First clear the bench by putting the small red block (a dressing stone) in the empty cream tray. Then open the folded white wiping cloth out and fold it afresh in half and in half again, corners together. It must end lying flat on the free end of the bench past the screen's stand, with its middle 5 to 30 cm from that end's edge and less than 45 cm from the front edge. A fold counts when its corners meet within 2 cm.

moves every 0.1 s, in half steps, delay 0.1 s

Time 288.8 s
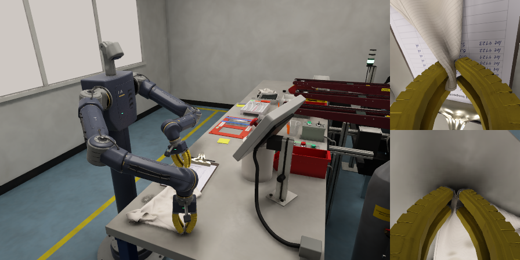C522 R485697463496600500400496497006e406615483 L483689571531594485415534541001e493644661

hold
hold
hold
hold
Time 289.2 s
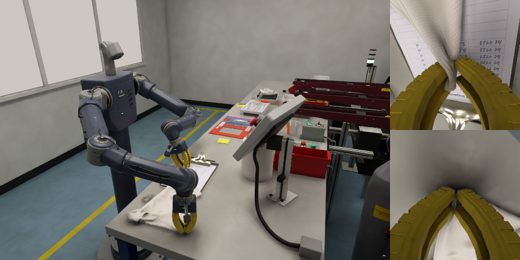C522 R485697463497600500400497497002e406615483 L483689571531594485415534541001e493644661

hold
hold
hold
hold
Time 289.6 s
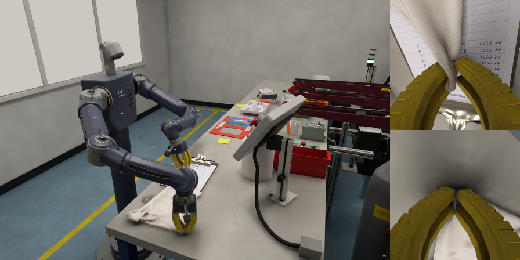C522 R485697463496600500400496497002e406615483 L483689571531594485415534541001e493644661

hold
hold
hold
hold
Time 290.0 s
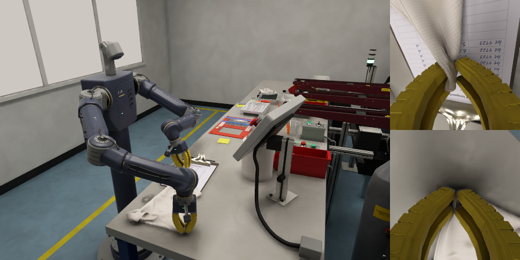C522 R485697463496600500400496497002e406615483 L483689571531594485415534541001e493644661

hold
hold
hold
hold
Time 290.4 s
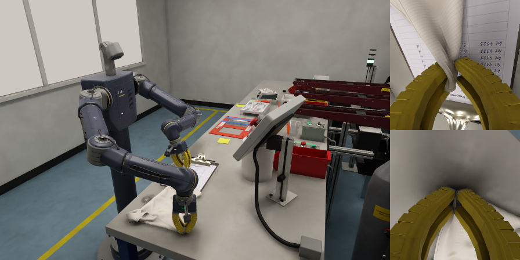C522 R485697463496600500400496497002e406615483 L483689571531594485415534541001e493644661

hold
hold
hold
hold
